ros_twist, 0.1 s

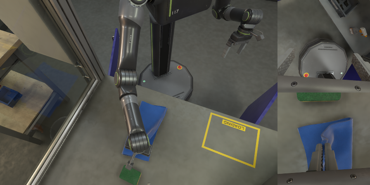R 581 -453 800, -6 -9 -99, -66 -75 11, 4. L 304 236 853, 19 -26 -95, 3 -96 27, 110. Camera 739 -429 1666, -46 9 -88, 37 93 -9

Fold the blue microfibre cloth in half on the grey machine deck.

right_twist: {linear: {x: 0.043, y: 0.008, z: -0.111}, angular: {x: -0.15, y: -0.05, z: 0.00}}
right_gripper: {position: 0.000}
left_twist: {linear: {x: 0.000, y: 0.000, z: 0.000}, angular: {x: 0.00, y: 0.00, z: 0.00}}
left_gripper: {position: 0.110}
